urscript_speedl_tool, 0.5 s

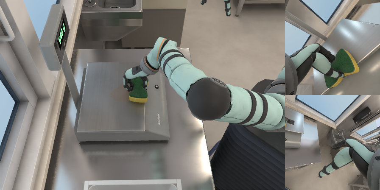R 250 517 764, 0 100 0, -72 0 69, 81, tips 13 -10 103, 18 89 104, 3 89 105. L -27 732 589, 0 100 -6, 100 0 2, 32, tips 13 1 104, 17 -43 106, 3 -45 106. Camera 861, 0 80 60, 100 -1 0

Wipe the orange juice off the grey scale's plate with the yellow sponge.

speedl(in_tool([0.001, 0.001, 0.000, 0.00, 0.00, 0.00]), a=5) # right
rq_move(0) # right
set_thumb([0.000, 0.000, 0.000]) # right
set_index([0.000, 0.000, 0.000]) # right
set_middle([0.000, 0.000, 0.000]) # right
speedl(in_tool([-0.022, 0.040, -0.115, 0.00, 0.00, 0.00]), a=5) # left
rq_move(199) # left
set_thumb([0.000, 0.000, 0.000]) # left
set_index([0.000, 0.000, 0.000]) # left
set_middle([0.000, 0.000, 0.000]) # left
